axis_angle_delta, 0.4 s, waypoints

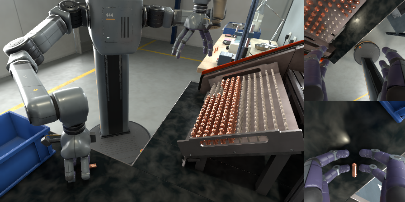R 740 -267 -4, -1 -3 -100, -100 9 0, 24, tips 22 -21 156, 22 22 156, -22 22 155, -22 -21 155. L 439 290 281, 0 0 -100, 0 -100 0, 151, tips 22 88 176, 22 -88 176, -22 -88 176, -22 88 176. Camera 1220 -228 546, -79 33 -51, 35 93 7

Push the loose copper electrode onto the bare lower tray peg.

right position: 0.0 0.0 -0.2; rotation: -0.91 0.42 0.01 0.1; gripper: 1.0; thumb: 0.0 0.6 0.0; index: 0.0 -0.9 -0.1; middle: 0.0 -0.8 0.1; ring: 0.0 0.7 0.1
left position: 0.0 0.0 0.0
